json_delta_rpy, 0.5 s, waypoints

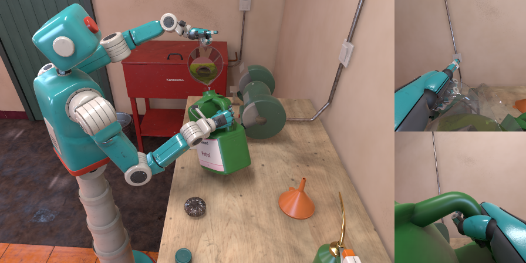R 428 -272 1156, 91 36 -21, 41 -76 50, 0, tips 24 43 67, 13 23 47, 4 22 47, -6 19 44, -14 19 43. L 484 -115 1313, 0 -75 -66, -94 22 -25, 0, tips 42 -63 52, 14 -25 42, 3 -25 40, -8 -25 38, -19 -29 37. Camera -166 -793 1657, 52 61 -60, 75 -66 -1

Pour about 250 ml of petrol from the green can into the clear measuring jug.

{"right": {"position": {"x": -1.0, "y": -0.4, "z": 1.0}, "rotation": {"roll": 0.0, "pitch": 0.7, "yaw": 0.9}, "thumb": {"thumb_x": -1.3, "thumb_y": 4.1, "thumb_z": -2.3}, "index": {"index_x": 1.9, "index_y": 7.0, "index_z": -12.0}, "middle": {"middle_x": 0.3, "middle_y": 7.0, "middle_z": -10.0}, "ring": {"ring_x": -0.9, "ring_y": 8.9, "ring_z": -9.0}, "little": {"little_x": -0.4, "little_y": 7.9, "little_z": -14.9}}, "left": {"position": {"x": -0.5, "y": 1.0, "z": 1.3}, "rotation": {"roll": 0.0, "pitch": 0.3, "yaw": 0.1}, "thumb": {"thumb_x": -0.1, "thumb_y": 0.3, "thumb_z": 0.5}, "index": {"index_x": 1.1, "index_y": -1.9, "index_z": -2.8}, "middle": {"middle_x": 0.2, "middle_y": -2.4, "middle_z": -3.3}, "ring": {"ring_x": 0.5, "ring_y": -2.8, "ring_z": -2.3}, "little": {"little_x": -0.1, "little_y": -0.5, "little_z": -1.0}}}
